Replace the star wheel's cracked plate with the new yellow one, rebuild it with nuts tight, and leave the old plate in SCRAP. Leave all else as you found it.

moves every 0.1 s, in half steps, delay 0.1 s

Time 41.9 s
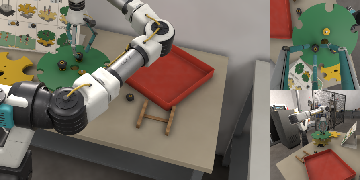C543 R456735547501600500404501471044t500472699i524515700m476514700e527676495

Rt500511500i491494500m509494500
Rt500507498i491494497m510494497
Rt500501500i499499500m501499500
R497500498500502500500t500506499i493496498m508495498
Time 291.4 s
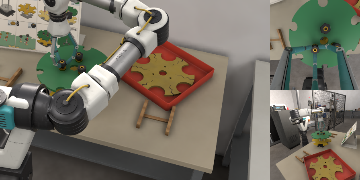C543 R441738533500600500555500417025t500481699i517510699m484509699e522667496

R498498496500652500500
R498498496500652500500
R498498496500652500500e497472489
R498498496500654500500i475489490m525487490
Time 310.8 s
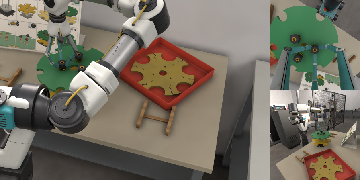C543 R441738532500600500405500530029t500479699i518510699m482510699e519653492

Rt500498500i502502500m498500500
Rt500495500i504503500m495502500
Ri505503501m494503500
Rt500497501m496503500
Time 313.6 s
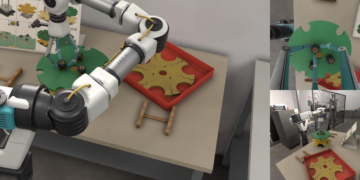C543 R441738532500600500553500585044t500472700i524514699m475514699e522676499

R497498498501352498500t500503499i497498499m503498499
R497498498501390498500t500508498i490494497m511494497
R497498498500448500500t500514495i482489493m518490493
R498498496500524500500t500519494i477486491m523487491e506494494
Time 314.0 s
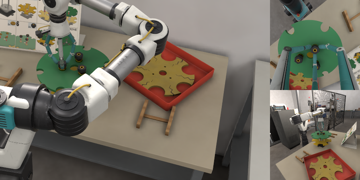C543 R441738533500600500475500597030t500479699i518511698m481510698e522679500

R499498497500588500500m523488491
R498498499500628500500
R497498498500644500500i478487491m521487492
R497498498500650500500e504484493
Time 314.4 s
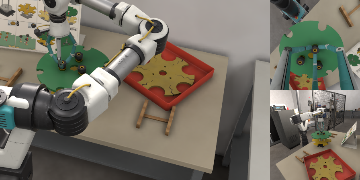C543 R441739532500600500504500600026t500481698i517509698m483510698e522678499

R497498498500652500500
R497498498500652500500
R498498496500652500500e506478490
R498498496500652500500
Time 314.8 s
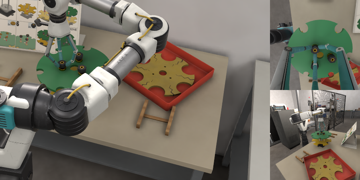C543 R441739533500600500577500564026t500481698i517509698m483510698e522675499

R498498496500652500500i477488491m521486492
R497498498500652500500
R497498498500652500500
R497498498500654500500e503478490
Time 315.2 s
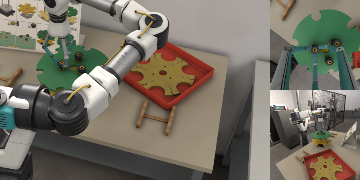C543 R441739532500600500599500485026t500481698i517509698m484510698e522671498

R498498496500654500500
R498498496500652500500
R497498498500652500500i476489491m520486492
R497498498500652500500e502476489
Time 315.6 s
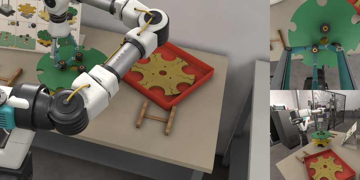C543 R441739532500600500554500416026t500481698i517509698m484510698e522668497

R497498498500652500500
R497498498500652500500
R497498498500652500500
R497498498500652500500e496474491
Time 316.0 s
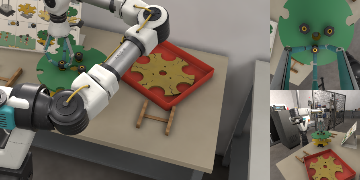C543 R441739533500600500473500404026t500481698i517509698m483509698e521664495

R497498498500640500500t500510497i485494495m513492495
R497498498500604500500t500502500i497499500m502499500
R497498498500566500500t500499500i501500500m499500500
R498498496500534500500t500499500i501502500m498500500
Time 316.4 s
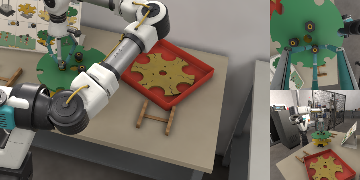C543 R441739532500600500413500450027t500480698i518509698m483510698e521660494

Rt500499500i501502500m498500500
Rt500498500i501502500m498501500
R498498499t500497500i503502500m497501500
Rt500497499
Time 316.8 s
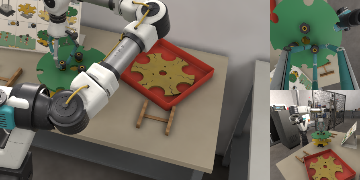C543 R441739532500600500407500463032t500477699i519510699m481511699e521659494

Rt500498500i503502500m497501500
Rt500498500m498502500
R497498498500484500500t500498501i502502501m498502501
R497498498500446500500m498501501
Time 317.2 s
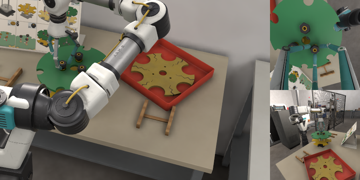C543 R441739532500600500407500463040t500474698i523513699m477513699e521659494

R498498499500406500500t500499501e508518502
R498498499501380498500i501500500
R499498497501368498500
R497498498501364498500
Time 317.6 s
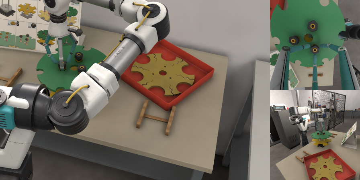C543 R441739532500600500429500429043t500472699i524514700m476514699e521661494

R497498498500378500500t500504500i496498500m504498500
R497498498500412500500t500510500i491495500m509495500
R497498498500450500500t500507498i490495497m509495497
Rt500501500i499500500m501500500
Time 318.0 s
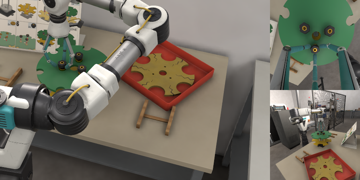C543 R441739532500600500489500401034t500477700i521512700m480512700e522665496

Rt500506498i493496498m507497498
Rt500521494i476485491m524486491
Rt500533487i460476480m539477480
Rt500534486i459476478m540476479
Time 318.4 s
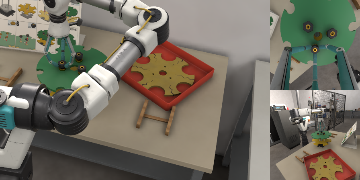C543 R441739532500600500499500400026t500481699i517510699m484509698e522666496

Rt500532487i460477479m538477480
Rt500530488i461477480m537478481
R499496497500502500500t500529489i462478481m536478482
R499496497500518500500e504492493
R499496497500538500500i463478481m535478482
R498496496500556500500t500532487i459476478m539476479
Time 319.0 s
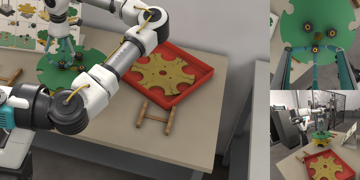C543 R441739533500600500491500400025t500481698i517510699m485510698e522665496

R498496496500564500500t500533486i457476477m540475478
R498496496500568500500
R499496497500570500500
R499496497501570498500i456477477m539474478
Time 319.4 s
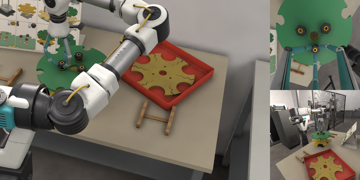C543 R441739533499600500461500408025t500481698i518509699m486510698e521663495

R499496497501570498500
R499496495500570500500i455479476m538472478e500486493
R499496495500570500500
R500496496500570500500i454481477m535471479
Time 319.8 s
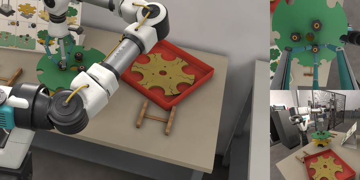C543 R441739533500600500429500429025t500481698i519508699m487511698e521662495

R499496495500570500500
R499496495500560500500i453483477m534470479
R499496495500546500500
R500496493500536500500i452485477m532468479
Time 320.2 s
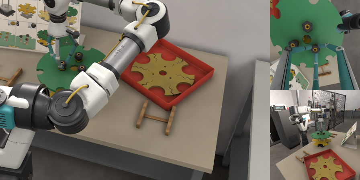C543 R441739533500600500409500458025t500481698i520507699m488512698e521659494

R500496493500530500500
R500496493500528500500t501532487i451486477m531466479
R498498496500500500500
Rt501532487i450487477m531465479
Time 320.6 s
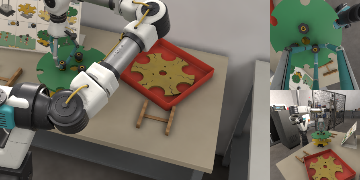C543 R441739533499600501404500471025t500481698i520507699m488512698e521659494

hold
Rt501533487i450488477m531465479
hold
Rt501529489i455483479m532472481
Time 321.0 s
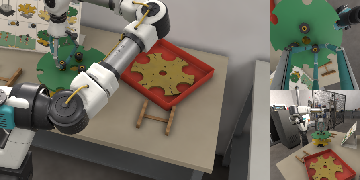C543 R441739533499600500406500466025t500481698i519508699m487511698e521659494

Rt500513496i479494494m514486494
R498498496500500500500t500499500i500500501m500500501
Rt500499500i500501500m499500500
R498498496500502500500t500499500i501501500m498500500
R498484499t500499499i501501499m498500499
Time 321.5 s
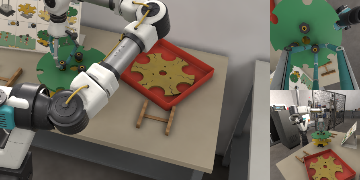C543 R441739533499600500406499466030t500479698i521508700m486513699e521659494

R498464499t500500499i500501500m500499500
R507436488t500494500i504504500m492503500
R519412472501500498500t500487501i509507500m487505500
R540404449t500482501i513510500m482507500
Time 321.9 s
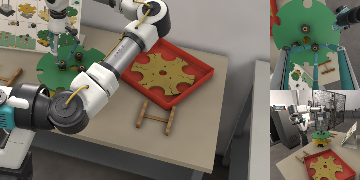C543 R442731532499600501406499467044t500471698i526512699m478516699e522656491

R559410428t500482501i514510500m483508500
R563428426498500499500i510507500
R555448435e551492435
R536468456m498501500
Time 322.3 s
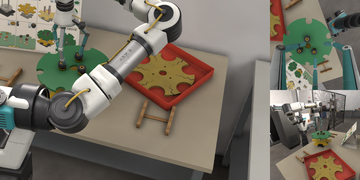C543 R451719522499600501406500467078t500454699i539522699m462523699e529653483

hold
Ri500501500
hold
hold
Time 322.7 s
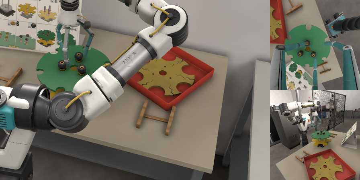C543 R454717518500600500406500467079t500454699i540523699m461524699e532652477

hold
hold
hold
hold
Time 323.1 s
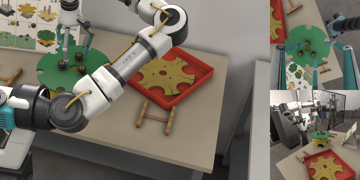C543 R454717518500600500406500467080t500454699i540523699m461524699e532652477

hold
hold
hold
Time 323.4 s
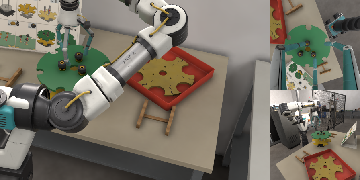C543 R454717518500600500406500467080t500454699i540523699m461524699e532652477

R498498496
done
